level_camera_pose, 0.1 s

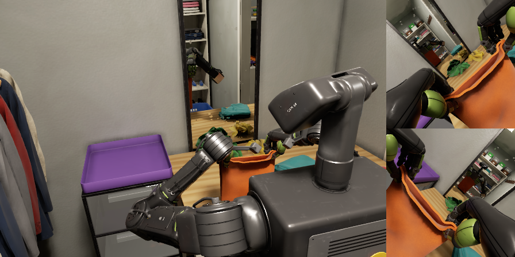R 241 507 904, -19 93 30, -50 -36 79, 2, tips 16 39 124, 22 57 125, 3 55 125, -13 51 122, -28 53 109. L 82 506 871, 5 93 36, -12 36 -92, 2, tips 15 -37 125, 21 -55 126, 4 -54 126, -13 -47 121, -27 -49 109. Base. Camera 1580, -2 40 92, 100 6 0
R560627476481593530450464579002t500500500i500500500m500500500r500500500l500500500 L521626468505593536488536408002t500500500i500500500m500500500r500500500l500500500 B500500500

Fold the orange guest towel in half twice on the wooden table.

R561628474483594528449467580000t500514495i499492497m500496498r500501500 L521627466505594533487533406000t502479492i499513495m501507497
